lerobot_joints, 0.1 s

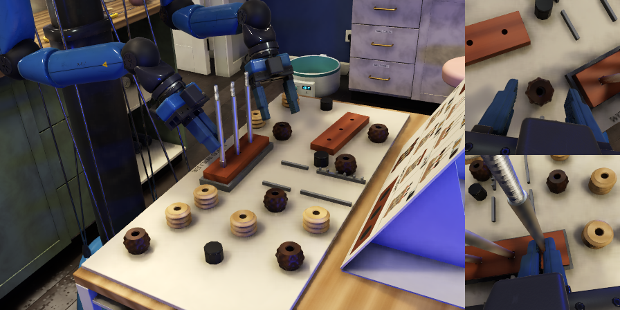R joints -23 -13 114 -7 -57 9, 486 -67 89, 68 18 -71, 26 -97 0, 9. L joints -5 -12 116 10 -72 -18, 468 146 72, 50 -21 -84, -38 -92 0, 62. Torso joints 780. Base. Camera 1149 -620 559, -64 58 -50, 70 71 -7
{"right_j1.pos": -23.1, "right_j2.pos": -12.7, "right_j3.pos": 113.9, "right_j4.pos": -7.0, "right_j5.pos": -56.6, "right_j6.pos": 9.3, "right_grip.pos": 9, "left_j1.pos": -4.7, "left_j2.pos": -12.4, "left_j3.pos": 115.7, "left_j4.pos": 10.4, "left_j5.pos": -71.7, "left_j6.pos": -18.2, "left_grip.pos": 66, "t1.pos": 780.0, "forward.pos": 0.0, "left.pos": 0.0, "turn_left.pos": 0.0}

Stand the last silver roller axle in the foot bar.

{"right_j1.pos": -23.3, "right_j2.pos": -12.7, "right_j3.pos": 113.1, "right_j4.pos": -7.2, "right_j5.pos": -56.0, "right_j6.pos": 9.7, "right_grip.pos": 0, "left_j1.pos": -4.7, "left_j2.pos": -12.4, "left_j3.pos": 115.8, "left_j4.pos": 10.4, "left_j5.pos": -71.7, "left_j6.pos": -18.2, "left_grip.pos": 66, "t1.pos": 780.0, "forward.pos": 0.0, "left.pos": 0.0, "turn_left.pos": 0.0}
